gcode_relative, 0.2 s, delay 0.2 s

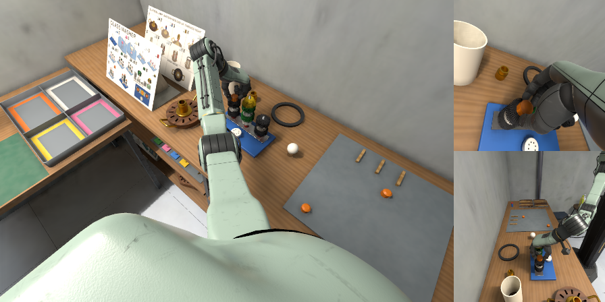R 628 492 158, 0 0 -100, 89 -45 0, 27, tips 17 32 149, 31 79 150, 8 77 149, -13 49 72. Base. Camera 83 48 767, 42 38 -82, 67 -74 0

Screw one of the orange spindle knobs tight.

G91 G1 X0.0 Y0.0 Z0.0 A0.0 B0.0 C0.0 S34.3
M100 (thumb) 1.2 -1.2 -1.0
M100 (index) 0.1 1.4 0.0
M100 (middle) 0.0 1.2 0.1
